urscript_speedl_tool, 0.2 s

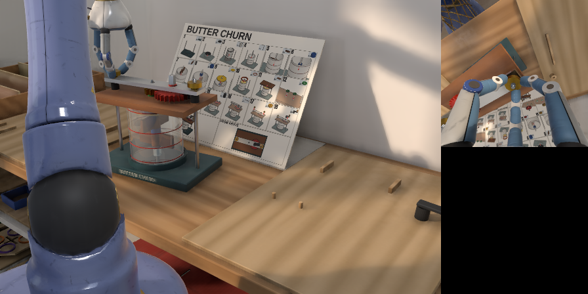R -236 262 1056, 0 100 0, 8 0 100, 21, tips 0 -22 147, 14 11 146, -12 10 145. Base. Camera 475, -1 39 92, 100 1 0

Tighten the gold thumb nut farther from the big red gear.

speedl(in_tool([0.000, 0.000, 0.000, 0.00, 0.00, 0.00]), a=5)
rq_move(225)
set_thumb([0.000, -0.101, 0.050])
set_index([0.083, 0.071, 0.058])
set_middle([-0.069, 0.096, 0.067])
set_base([0.000, 0.000, 0.00])
